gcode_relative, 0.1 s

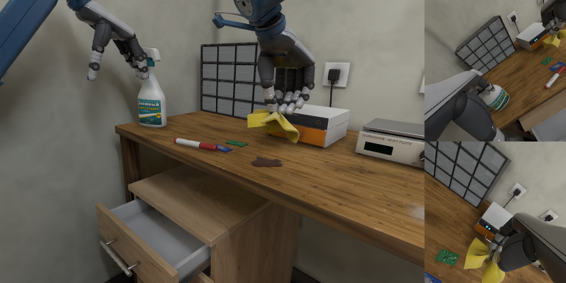R 841 -106 917, 3 0 -100, 100 -1 3, 0, tips 23 62 174, 30 82 178, 5 78 177, -18 75 173, -39 78 155. L 626 302 987, 0 0 -100, -100 0 0, 136, tips 21 15 175, 30 -148 177, 6 -149 178, -18 -150 173, -40 -147 146. Camera 259 -437 1029, 69 66 -31, 69 -72 2

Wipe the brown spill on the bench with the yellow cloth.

T1 G91 G1 X-3.1 Y-11.2 Z-4.6
T2 G91 G1 X-0.1 Y-0.3 Z0.2
